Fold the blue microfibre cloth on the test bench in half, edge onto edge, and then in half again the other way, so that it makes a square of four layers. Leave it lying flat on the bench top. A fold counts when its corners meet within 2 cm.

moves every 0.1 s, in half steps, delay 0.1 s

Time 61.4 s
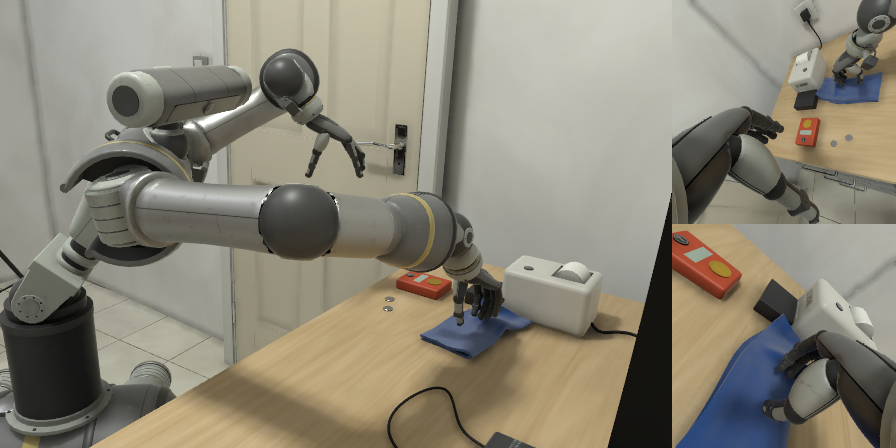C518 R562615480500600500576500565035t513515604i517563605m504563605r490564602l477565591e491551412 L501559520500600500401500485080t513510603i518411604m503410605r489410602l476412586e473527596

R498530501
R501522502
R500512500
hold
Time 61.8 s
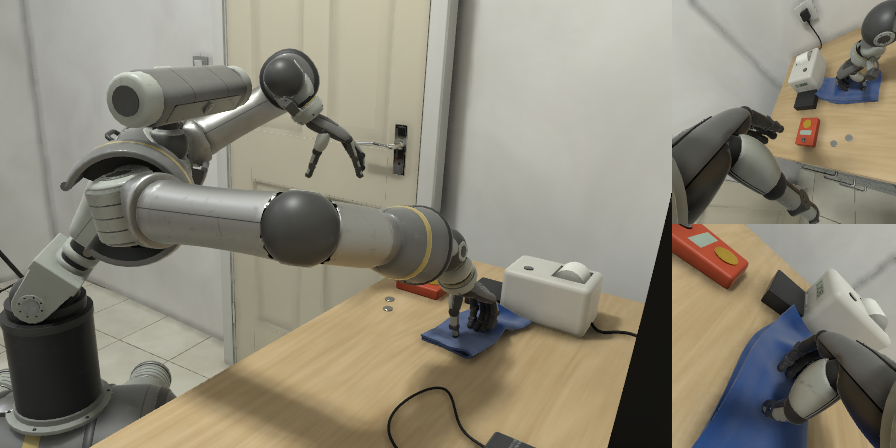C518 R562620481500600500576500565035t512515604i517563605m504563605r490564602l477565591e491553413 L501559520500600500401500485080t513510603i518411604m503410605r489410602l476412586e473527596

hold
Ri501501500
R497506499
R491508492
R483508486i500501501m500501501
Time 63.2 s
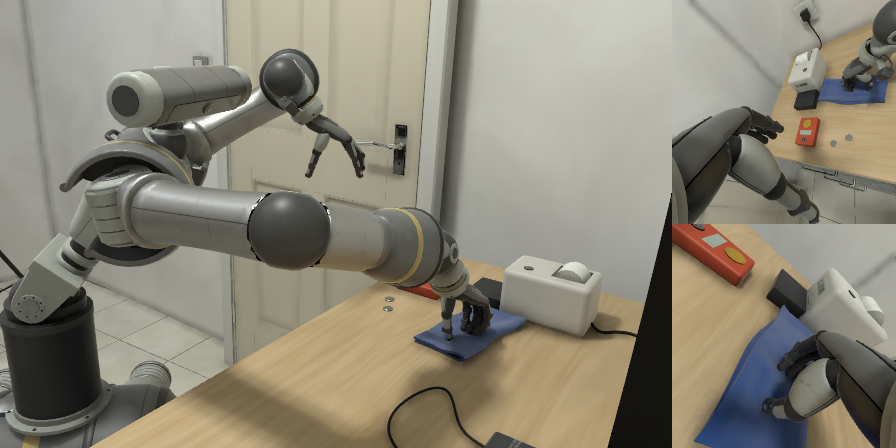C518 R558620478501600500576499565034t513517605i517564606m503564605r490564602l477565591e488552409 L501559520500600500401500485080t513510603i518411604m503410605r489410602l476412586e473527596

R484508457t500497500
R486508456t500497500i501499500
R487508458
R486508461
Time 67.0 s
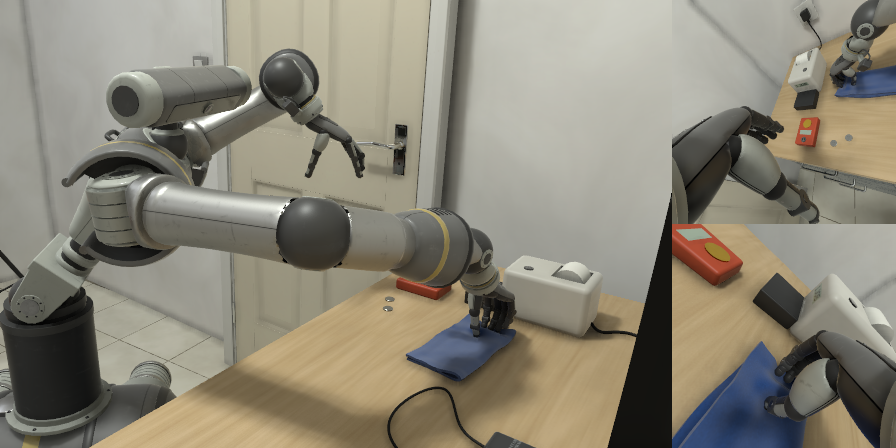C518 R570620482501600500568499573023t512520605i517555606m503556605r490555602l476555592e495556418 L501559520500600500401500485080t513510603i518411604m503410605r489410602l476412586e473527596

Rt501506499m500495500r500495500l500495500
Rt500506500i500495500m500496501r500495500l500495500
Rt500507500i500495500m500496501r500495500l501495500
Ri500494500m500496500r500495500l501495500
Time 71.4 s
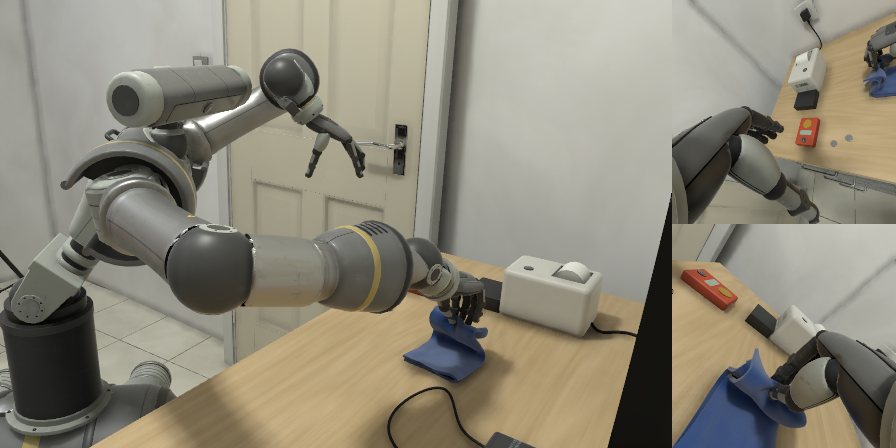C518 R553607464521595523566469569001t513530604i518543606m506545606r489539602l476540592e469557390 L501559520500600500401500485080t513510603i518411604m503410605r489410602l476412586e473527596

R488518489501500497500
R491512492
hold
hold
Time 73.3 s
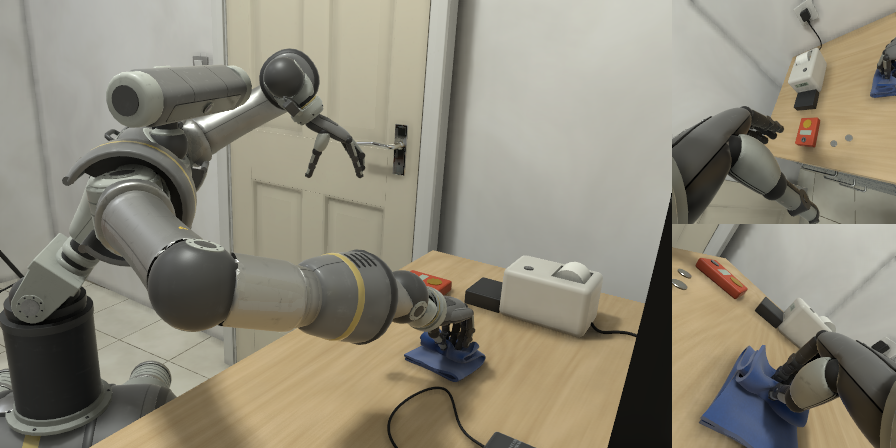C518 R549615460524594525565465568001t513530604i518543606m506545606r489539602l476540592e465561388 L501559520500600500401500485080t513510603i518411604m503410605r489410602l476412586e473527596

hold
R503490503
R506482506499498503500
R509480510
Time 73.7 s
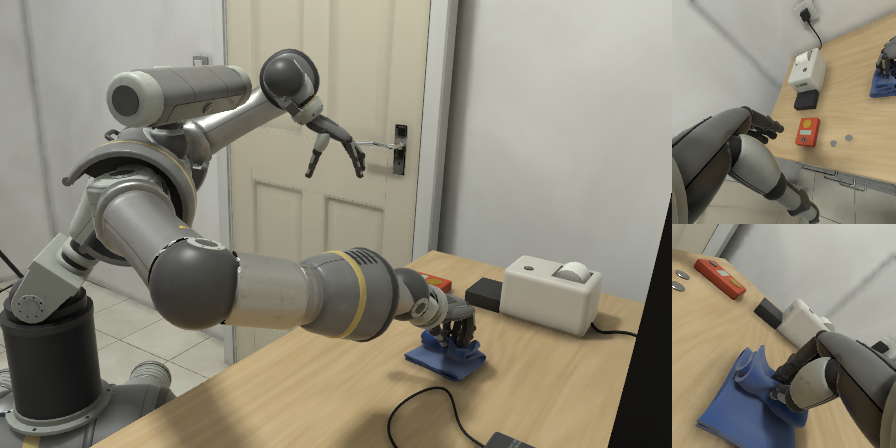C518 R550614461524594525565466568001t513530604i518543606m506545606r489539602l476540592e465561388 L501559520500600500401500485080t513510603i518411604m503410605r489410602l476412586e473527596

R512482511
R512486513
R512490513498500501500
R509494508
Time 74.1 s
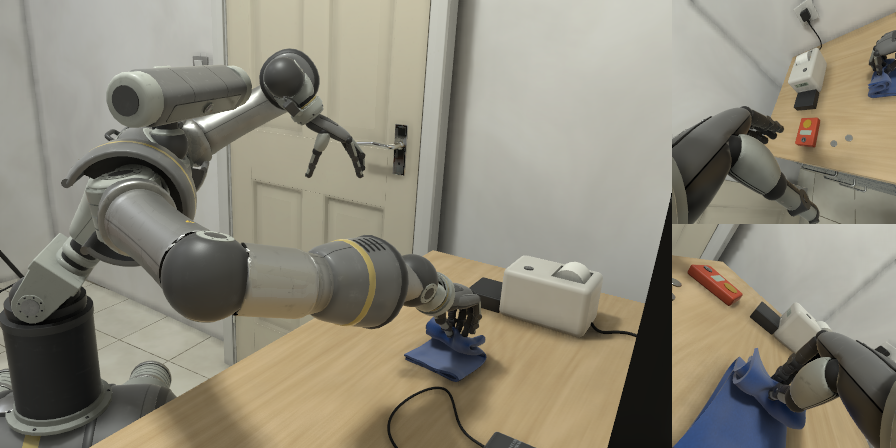C518 R552611463523594524565467569001t513530604i518543606m506545606r489539602l476540592e468559390 L501559520500600500401500485080t513510603i518411604m503410605r489410602l476412586e473527596

R503498503
hold
hold
R494510495502500499500
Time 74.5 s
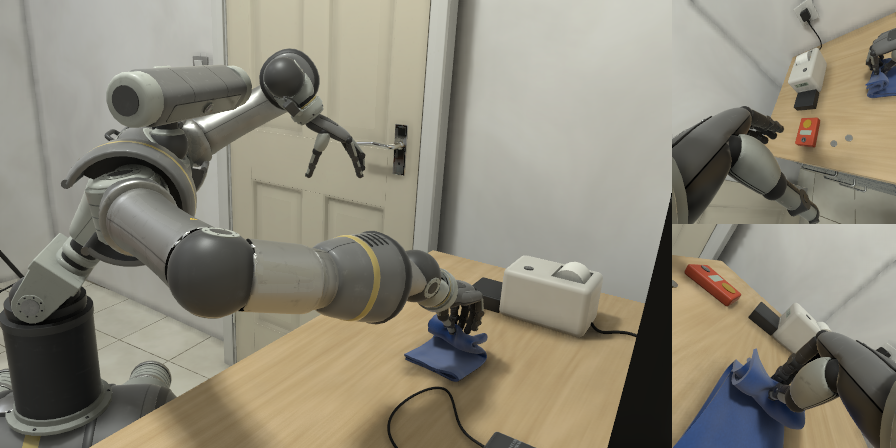C518 R553610464522595524565467569001t513530604i518543606m506545606r489539602l476540592e469558390 L501559520500600500401500485080t513510603i518411604m503410605r489410602l476412586e473527596

R490520488
R490524488501500497500
R493522492
R494514495
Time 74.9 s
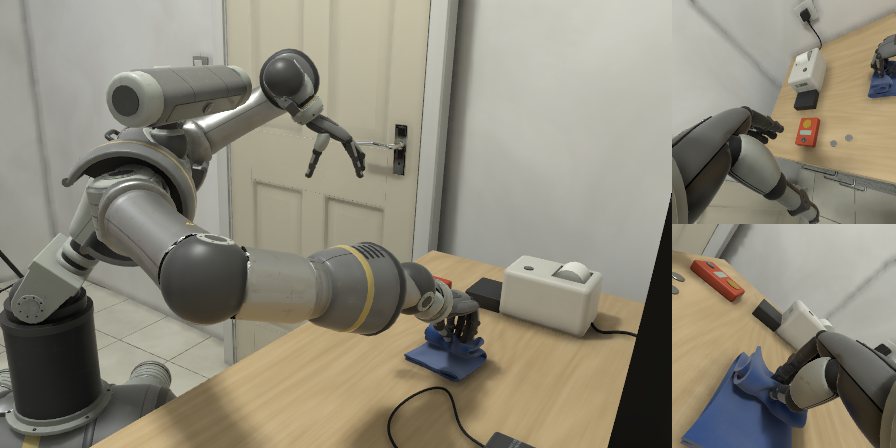C518 R551614462524594525564466569001t513530604i518543606m506545606r489539602l476540592e468560389 L501559520500600500401500485080t513510603i518411604m503410605r489410602l476412586e473527596

R497506499
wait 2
Rt507543472
Rt504532483i498485492m498494496r499507502l497506502
Rt501504498i500507500m499512500r499518502l497519502
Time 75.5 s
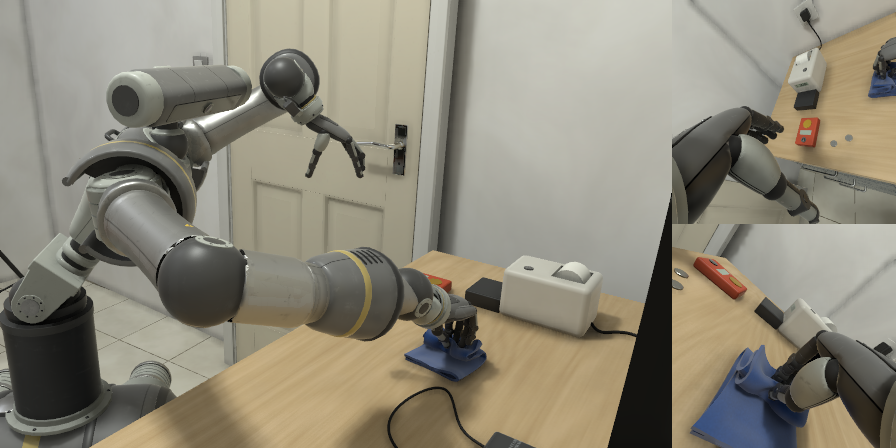C518 R551615462524594525564466569001t513530604i518543606m506545606r489539602l476540592e467560389 L501559520500600500401500485080t513510603i518411604m503410605r489410602l476412586e473527596

Rt500481500i499522500m499521500r499529500l500528501
Rt500475500i499525499m499520500r500523500
Rt500473499i498524497m499518499r501512498l502513498
Rt500489500i500510499m499508500r501507499l502506498
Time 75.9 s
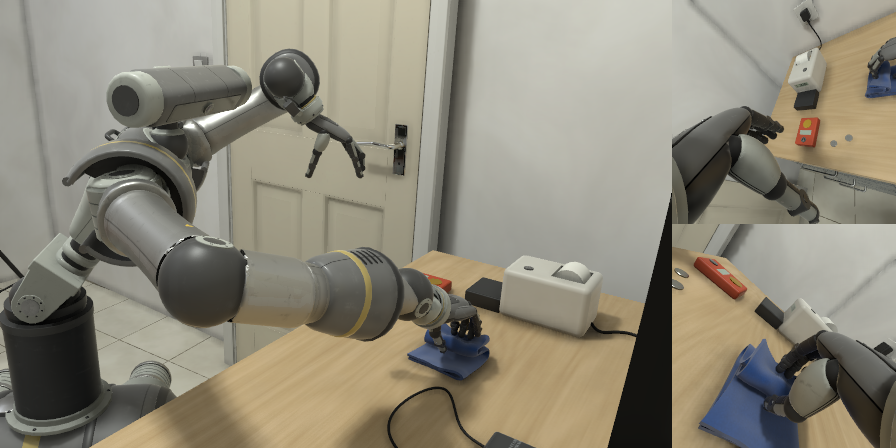C518 R551615462524594524564466569038t513514605i518565606m504564606r488566603l475567593e467560389 L501559520500600500401500485080t513510603i518411604m503410605r489410602l476412586e473527596

Rt500498500i500502500l501504499
Rt500503501l501503499
hold
Ri500499500
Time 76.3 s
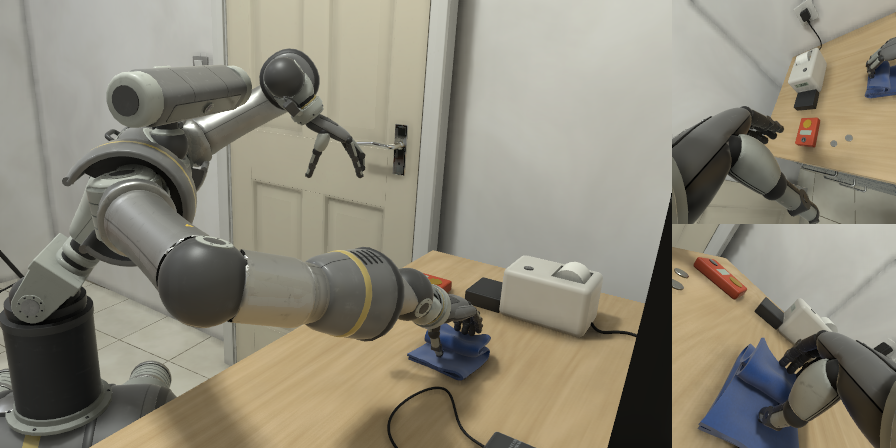C518 R551615462524594525564466569050t513508605i518571605m503570606r489570602l477572592e467560389 L501559520500600500401500485080t513510603i518411604m503410605r489410602l476412586e473527596

hold
hold
R500496500
R500492500
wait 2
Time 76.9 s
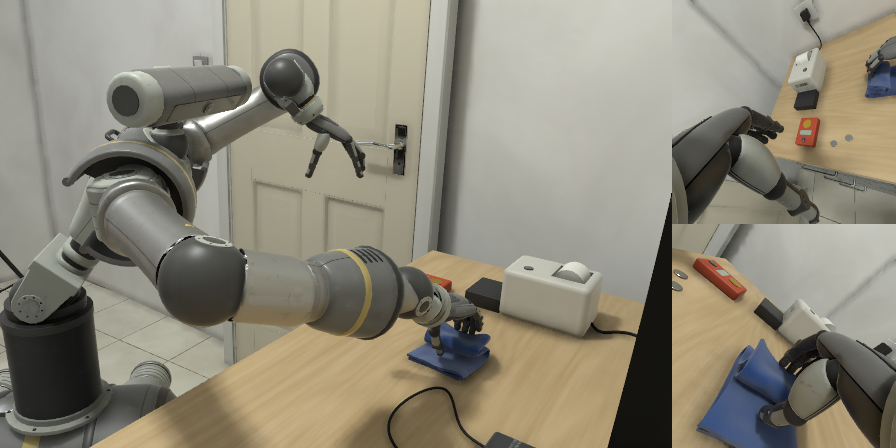C518 R551614462524594525564466569048t513509605i518570605m503570606r489570602l477572592e467560389 L501559520500600500401500485080t513510603i518411604m503410605r489410602l476412586e473527596

hold
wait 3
R499498498
hold
R500500500
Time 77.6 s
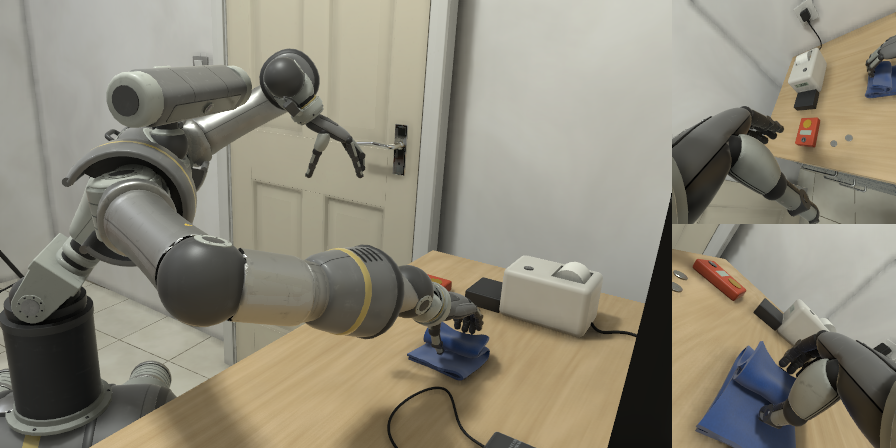C518 R551614462524594524564466569048t513509605i518570605m503570606r489570602l477572592e467560389 L501559520500600500401500485080t513510603i518411604m503410605r489410602l476412586e473527596

hold
R500498500501500502500
R496478495495500506500
R491456490490500509500e489488493
R491446490487500512500
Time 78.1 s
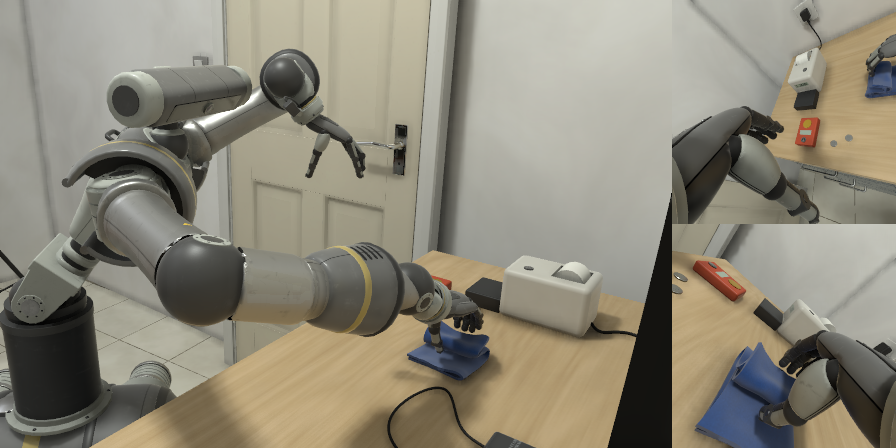C518 R551612461522595523565468569048t513509605i518570605m503570606r489570602l477572592e467559389 L501559520500600500401500485080t513510603i518411604m503410605r489410602l476412586e473527596

R493450492487502512500
R497468497492500507500
hold
hold
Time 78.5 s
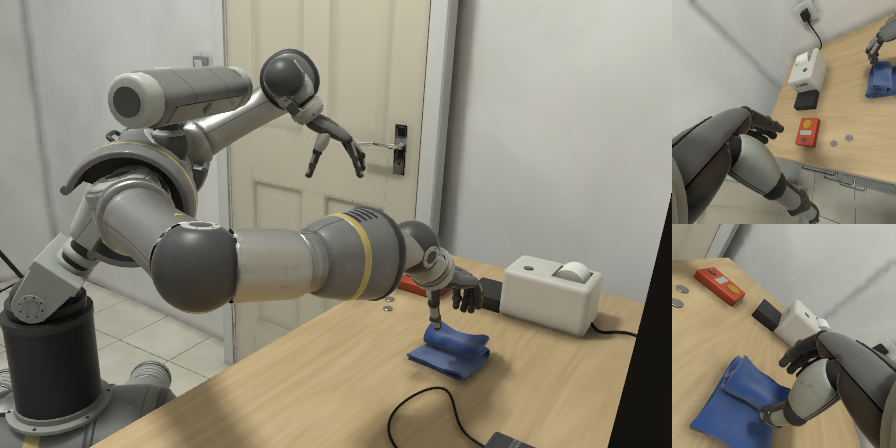C518 R548602459515598515567479571048t513509605i518570605m503570606r489570602l477572592e466556388 L501559520500600500401500485080t513510603i518411604m503410605r489410602l476412586e473527596

R502500499
R503500501499500503500
R505502511488500510500
R510506520477500520500
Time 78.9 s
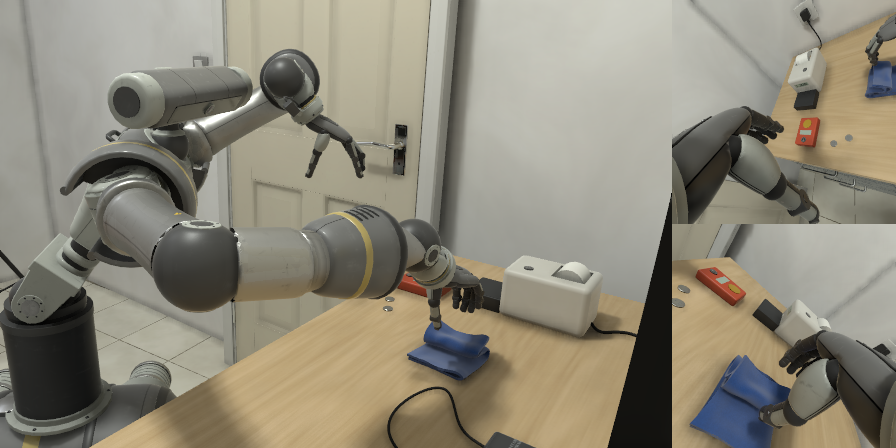C518 R549602459514598515567480571048t513509605i518570605m503570606r489570602l477572592e467556389 L501559520500600500401500485080t513510603i518411604m503410605r489410602l476412586e473527596

R514508525474500525500
R513508523474500525500
R513508521472500525500
R511510522472500525500
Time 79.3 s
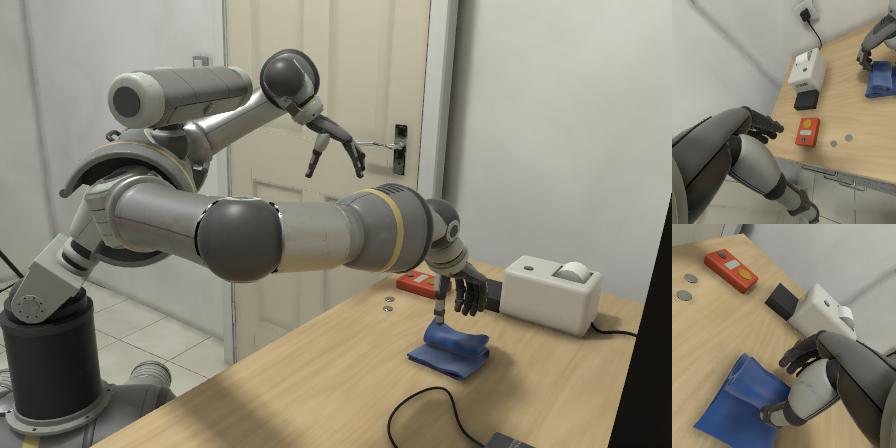C518 R551604463497600497568505573048t513509605i518570605m503570606r489570602l477572592e478550398 L501559520500600500401500485080t513510603i518411604m503410605r489410602l476412586e473527596

R510518518477500522500
R508528512480500517500
R504534507485500513500
R499530503492500507500
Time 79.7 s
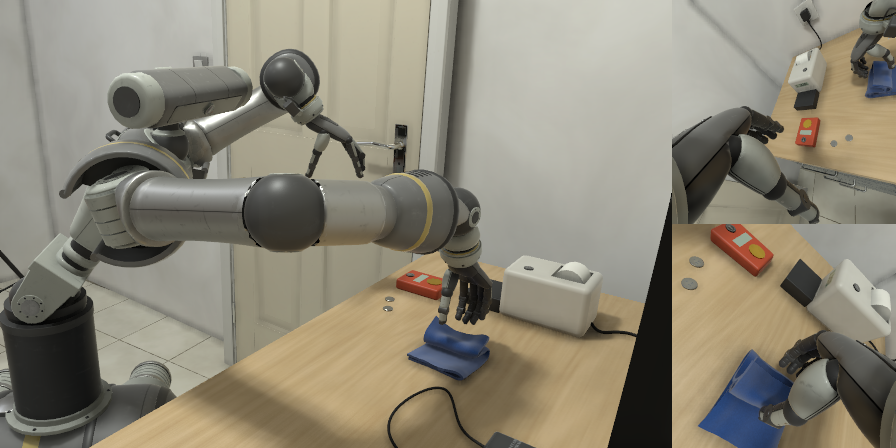C518 R552608467480596479566529570048t513509605i518570605m503570606r489570602l477572592e488547410 L501559520500600500401500485080t513510603i518411604m503410605r489410602l476412586e473527596

R488518489497500503500e495512491
R481502479
R477492474
R478486477
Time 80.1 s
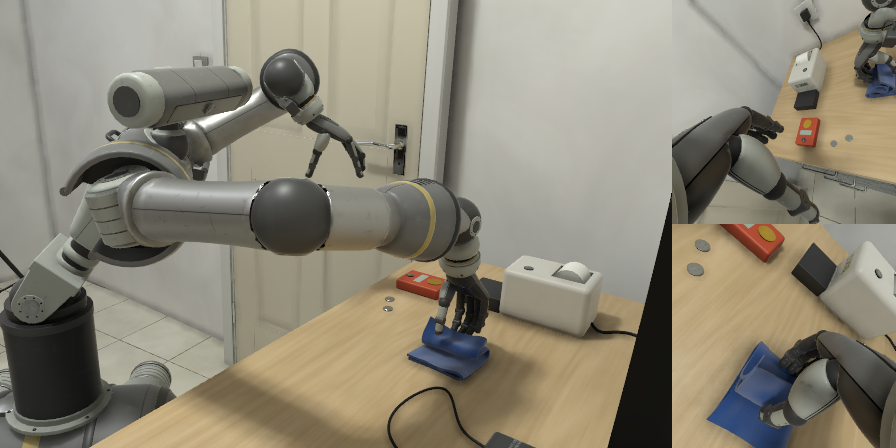C518 R550612465476594475564534568048t513509605i518570605m503570606r489570602l477572592e488548409 L501559520500600500401500485080t513510603i518411604m503410605r489410602l476412586e473527596

R478484477
R478484477
R478488476
R478494476
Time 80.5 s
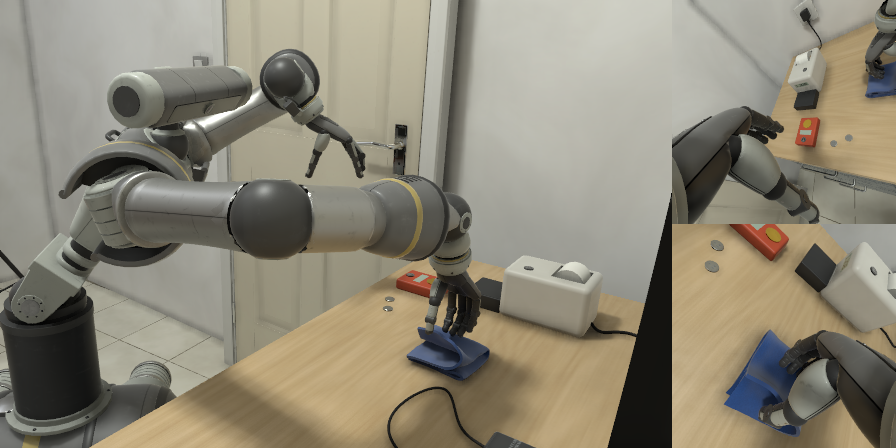C518 R545609459477594475565534568048t513509605i518570605m503570606r489570602l477572592e483547404 L501559520500600500401500485080t513510603i518411604m503410605r489410602l476412586e473527596

R475498474
R475500474
R476498476
R478492477
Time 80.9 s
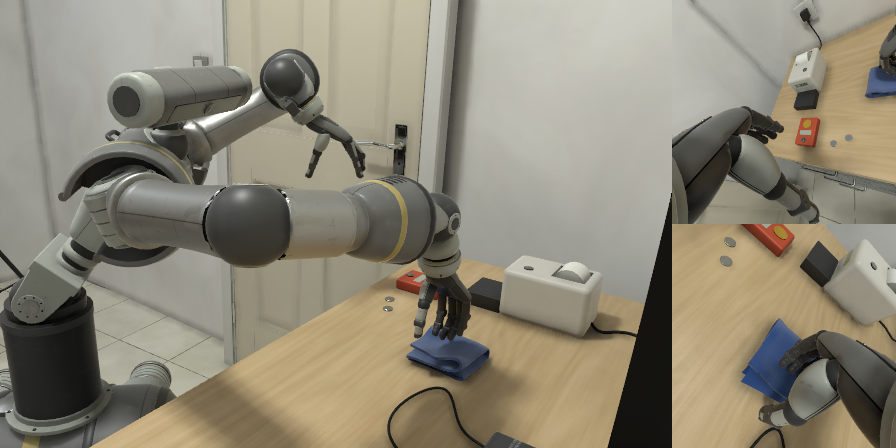C518 R540608454477594475565534568048t513509605i518570605m503570606r489570602l477572592e477548398 L501559520500600500401500485080t513510603i518411604m503410605r489410602l476412586e473527596

R483478480506500494500
R487466485514500485500
R488462489516500484500
R491466492515500487500
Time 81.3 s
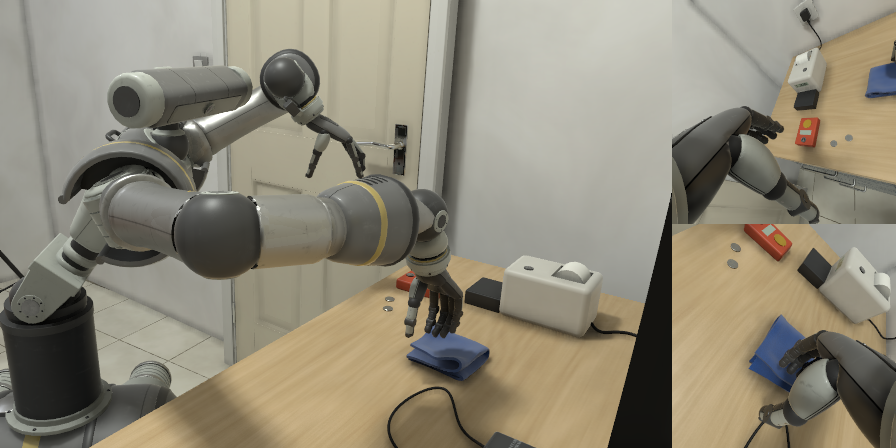C518 R536604450482596480566527570048t513509605i518570605m503570606r489570602l477572592e470549392 L501559520500600500401500485080t513510603i518411604m503410605r489410602l476412586e473527596

R496482495508500493500
R499494498503500497500
hold
hold
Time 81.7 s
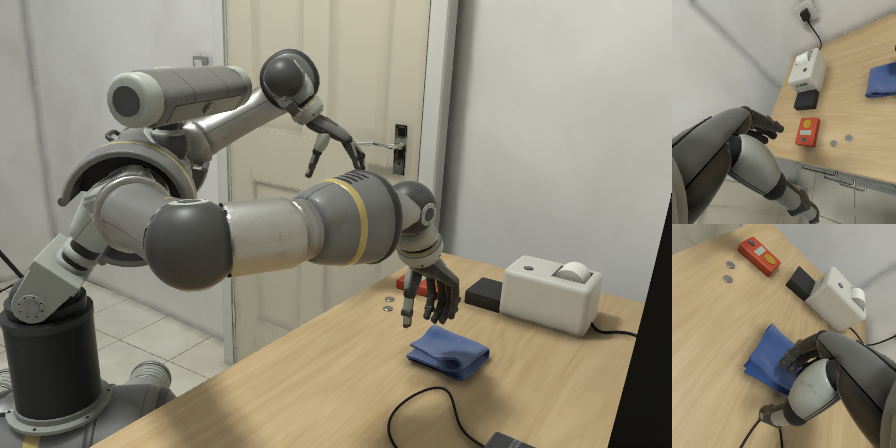C518 R535599449488598487568517572048t513509605i518570605m503570606r489570602l477572592e465550388 L501559520500600500401500485080t513510603i518411604m503410605r489410602l476412586e473527596

Rt501504500i500508500m500507500r500508500l501501500
Rt502517500i500507501m500520500r500515499l501511497
Rt504531497i501519497m500520499r499519497l498516494
Rt504531495i502519495m500520497r499519496l497515494
Rt503523494i502519494m500520494r499518494
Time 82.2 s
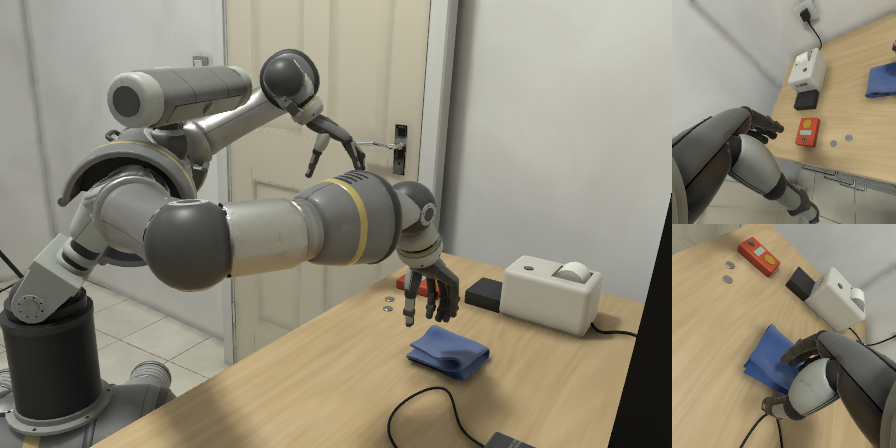C518 R535599449488599487568517572047t514523605i518579606m503586606r489584602l477582589e465550388 L501559520500600500401500485080t513510603i518411604m503410605r489410602l476412586e473527596

Ri502518492m500517495r499514495l498507496
Ri501515492m500513495r499511495l497508494
Ri501512493m500509497r499508497l497508494
Rm500507497r499506497l498506495
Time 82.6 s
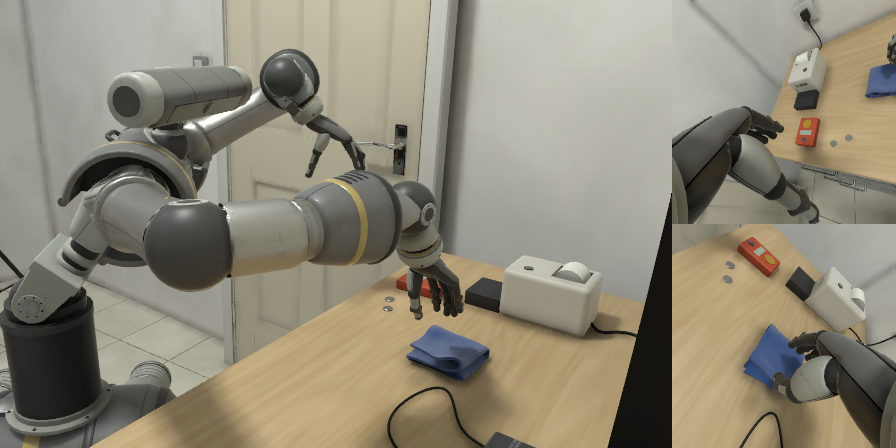C518 R535599449488598487568517572047t517545599i520603597m503607600r488603595l474592583e465550388 L501559520500600500401500485080t513510603i518411604m503410605r489410602l476412586e473527596

Rm500505498r500505498
hold
hold
R497516499512500490500
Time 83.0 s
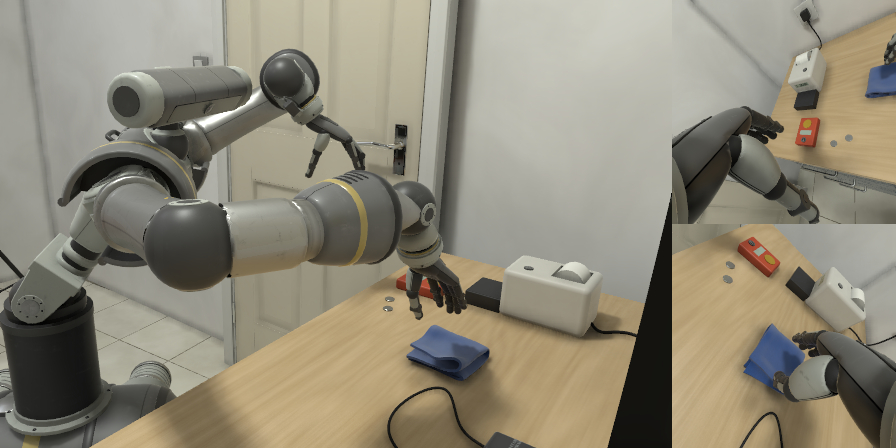C518 R535599449488598487568517572053t517546599i521610592m503614597r487610592l472598578e465550388 L501559520500600500401500485080t513510603i518411604m503410605r489410602l476412586e473527596

R495534497521500481500
R494540495524500478500
R495538497526500477500
R493538498526500475500
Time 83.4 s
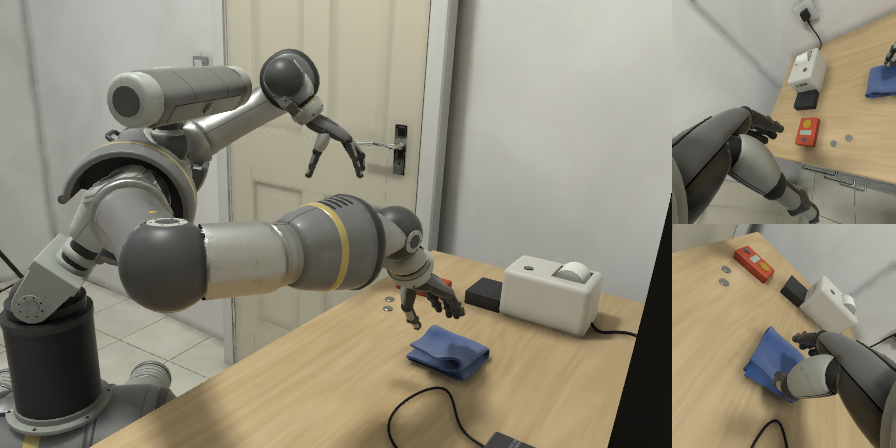C518 R535605449500600500569500573054t517545599i521610592m503614597r487611592l472598578e458555384 L501559520500600500401500485080t513510603i518411604m503410605r489410602l476412586e473527596

R493538498526500475500
R494538500524500478500
R497540497523500478500t499500500
R499542496516500484500
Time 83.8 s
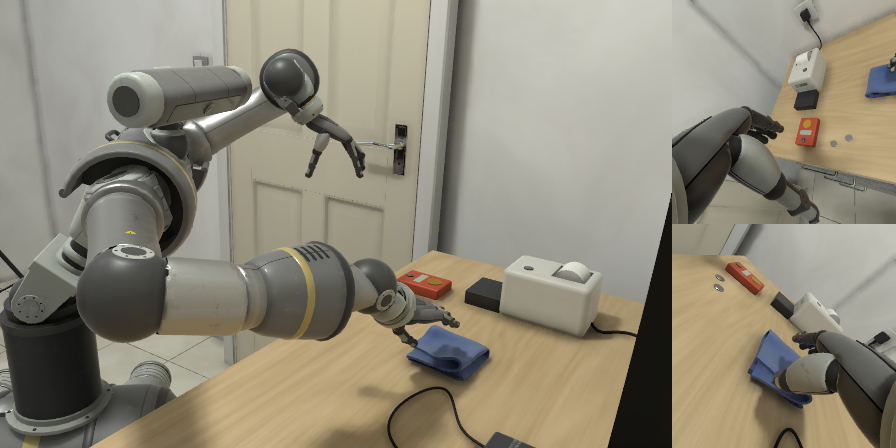C518 R534613449518597519566474570054t517546599i521610592m503614597r487611592l472598578e449561380 L501559520500600500401500485080t513510603i518411604m503410605r489410602l476412586e473527596

R500540500510500491500t500500501
R501534502
R501524502t501500500
R504512507
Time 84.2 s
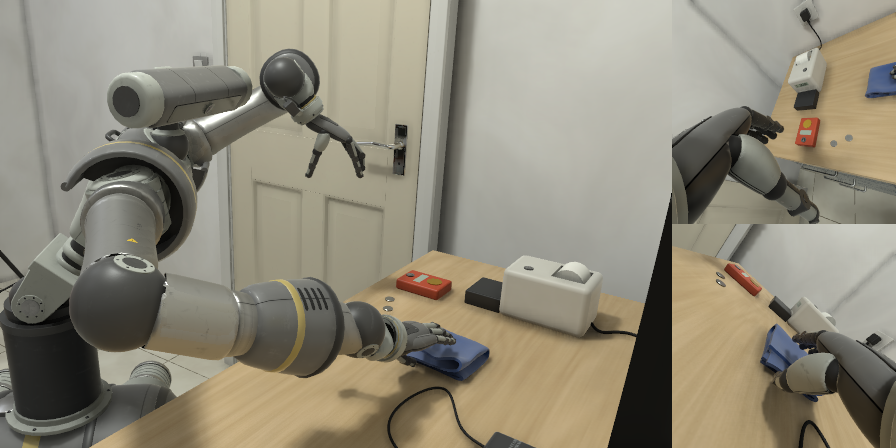C518 R534622449526593527564463568054t517545600i521610592m503614597r487611592l472598578e448563380 L501559520500600500401500485080t513510603i518411604m503410605r489410602l476412586e473527596

R509504510t500500499
R512502511t500499500
R510498512
R509492510t500495501
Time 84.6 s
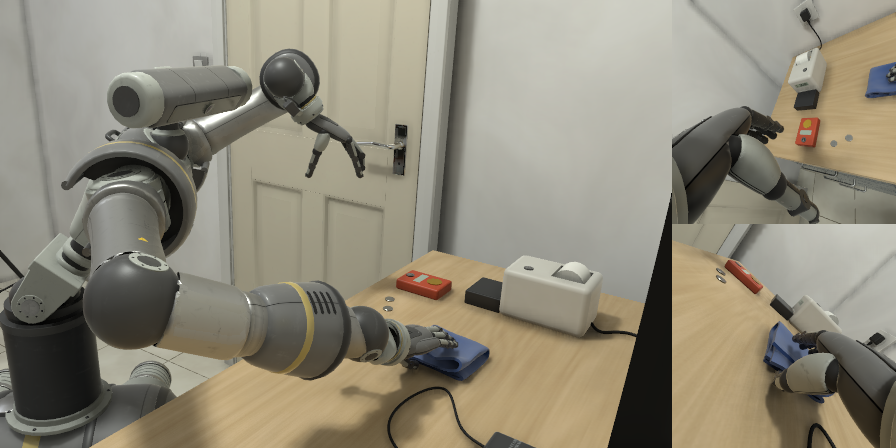C518 R536623451526593527563463568053t517546599i521610592m503614597r487611592l472598578e452563381 L501559520500600500401500485080t513510603i518411604m503410605r489410602l476412586e473527596

R506488506t500497501
R507486508t501500500
R509486510t501502500
R509486510t499503499
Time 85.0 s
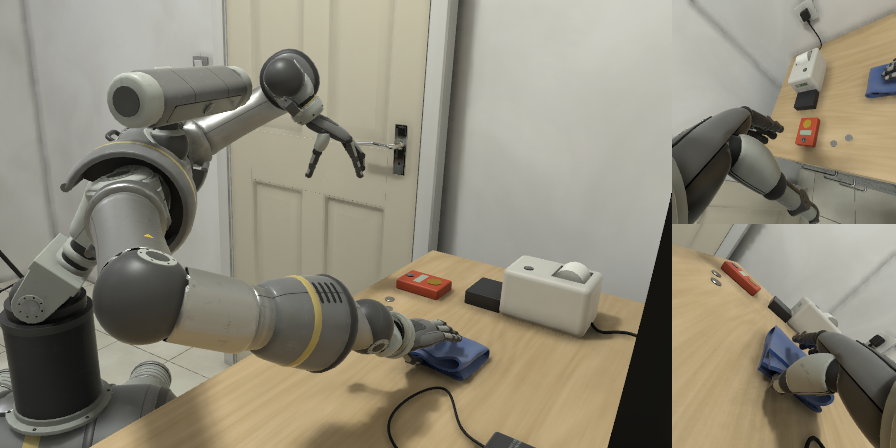C518 R538621453526593527563463568057t518542600i521610592m503614597r487611592l472598578e454562382 L501559520500600500401500485080t513510603i518411604m503410605r489410602l476412586e473527596

R507484508
R504488505
hold
hold
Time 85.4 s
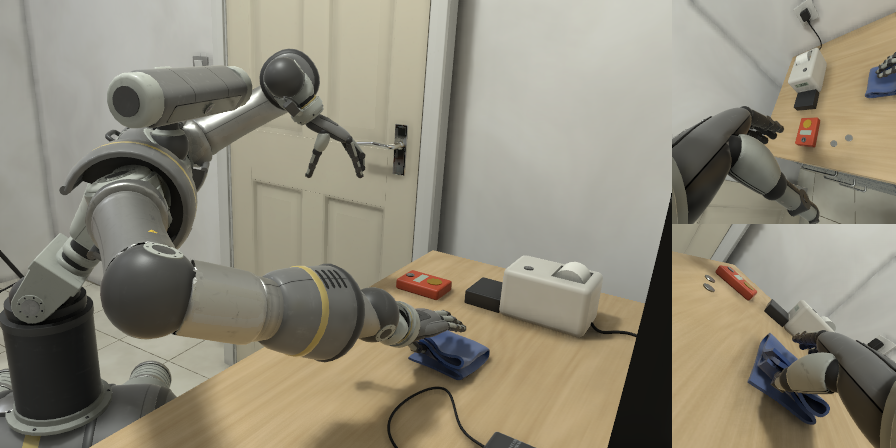C518 R539618454526593527563463568054t517545599i521610592m503614597r487611592l472598578e455560383 L501559520500600500401500485080t513510603i518411604m503410605r489410602l476412586e473527596

R503488503
R507474508
R509468510e505498503
R512470511
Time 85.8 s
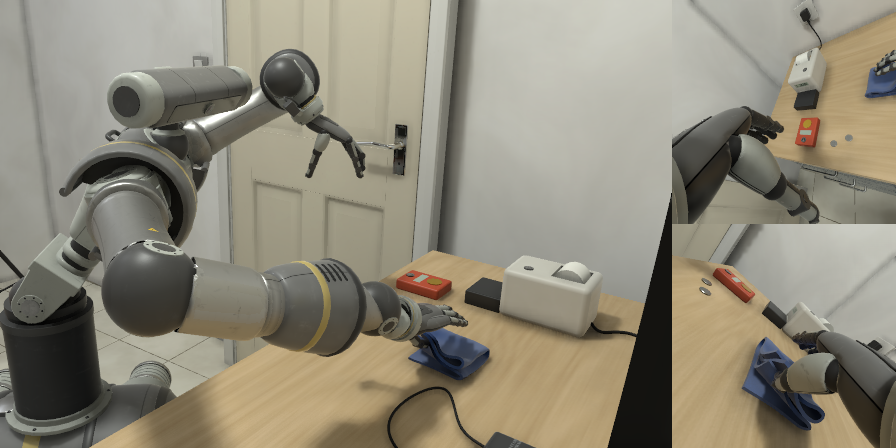C518 R540615455526593527563463568054t517546599i521610592m503614597r487611592l472598578e455560383 L501559520500600500401500485080t513510603i518411604m503410605r489410602l476412586e473527596

R514474512
R516474516
R516478518
R519482521
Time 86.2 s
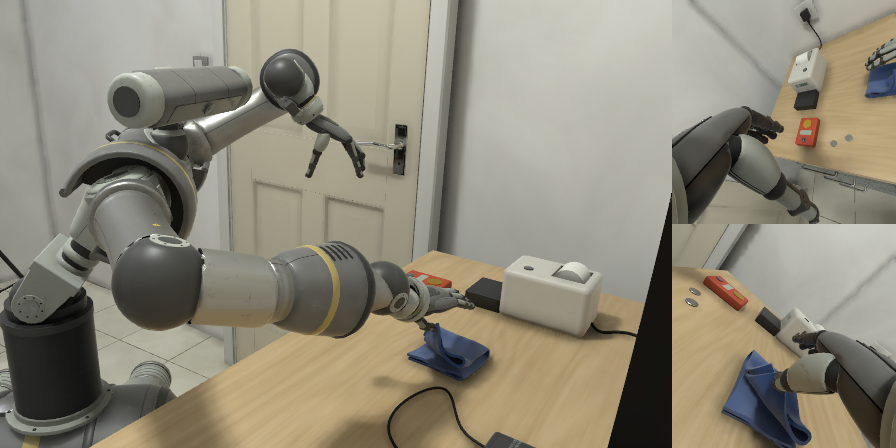C518 R543609458526593527563463568054t517545599i521610592m503614597r487611592l472598578e458558384 L501559520500600500401500485080t513510603i518411604m503410605r489410602l476412586e473527596

R519486521
R518488517
R509492510
hold
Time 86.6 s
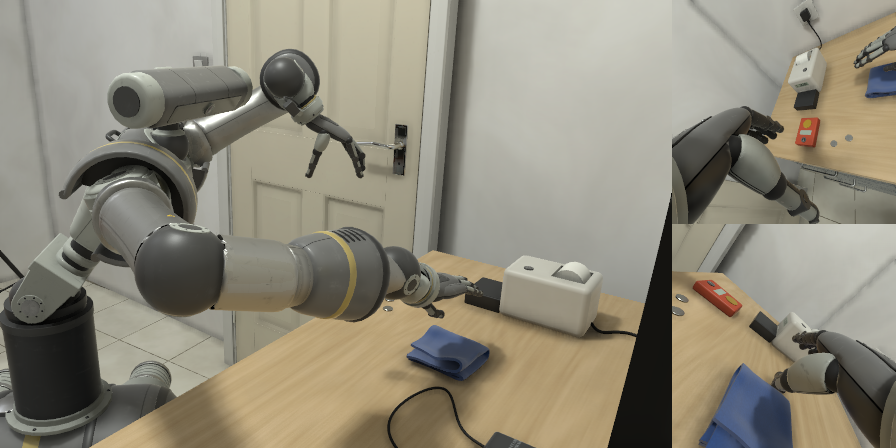C518 R547606463525593527564463568054t517545599i521610592m503614597r487611592l472598578e463556387 L501559520500600500401500485080t513510603i518411604m503410605r489410602l476412586e473527596

R500500500
hold
R497502497
R485510478
R470518457
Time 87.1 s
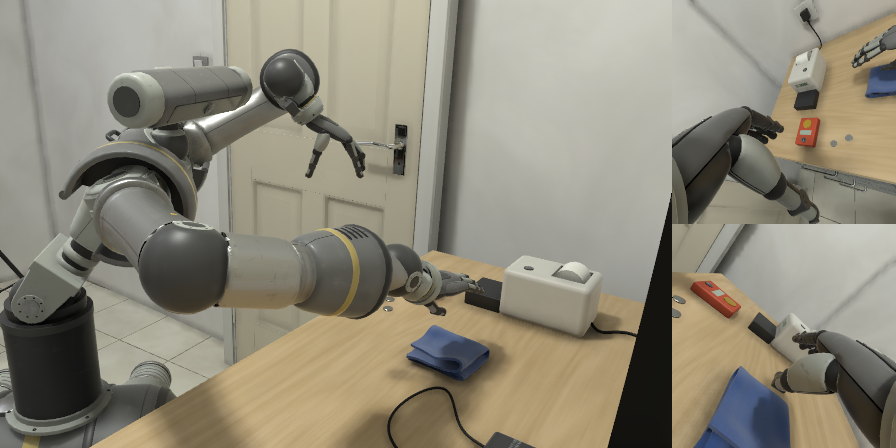C518 R547605463526593527563463568054t517545599i521610592m503614597r487611592l472598578e463556387 L501559520500600500401500485080t513510603i518411604m503410605r489410602l476412586e473527596

R465522448
R465524450
R468534460
R475544466
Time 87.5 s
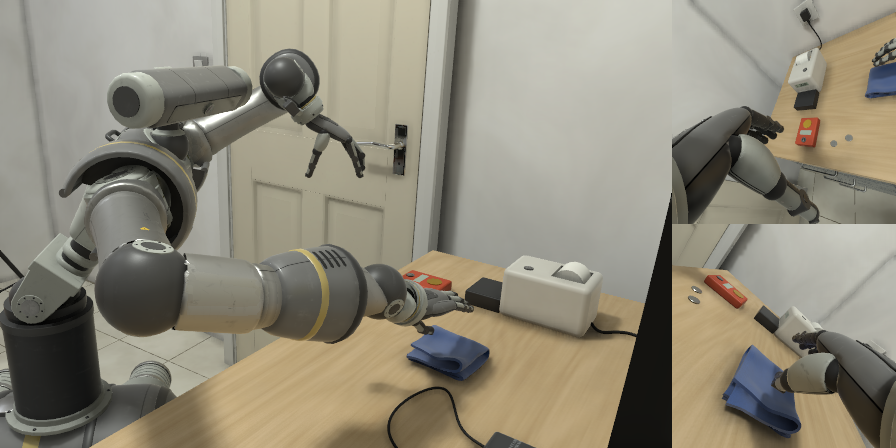C518 R540610453526593527563462568054t517545599i521610592m503614597r487611592l472598578e452560382 L501559520500600500401500485080t513510603i518411604m503410605r489410602l476412586e473527596

R485548478
R493544490
R497536499
R501526502
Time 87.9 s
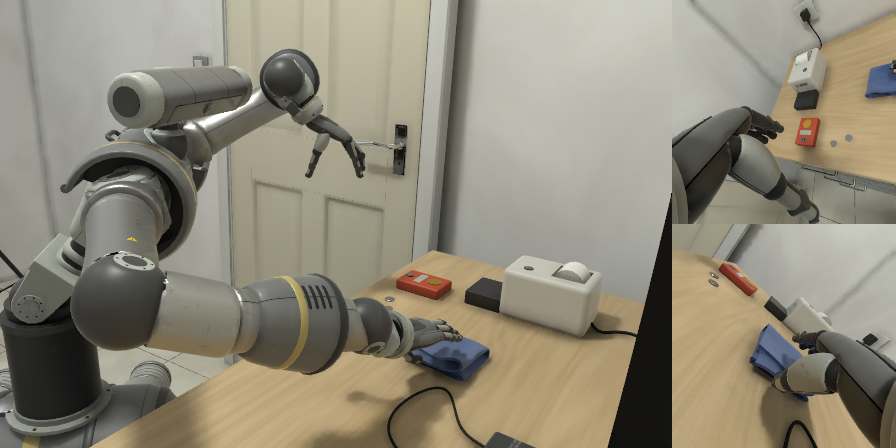C518 R536620447526593527563463568054t517545599i521610592m503614597r487611592l472598578e449563380 L501559520500600500401500485080t513510603i518411604m503410605r489410602l476412586e473527596

R506514506
R509504510
R512500511t501499500
R512498511t501494502
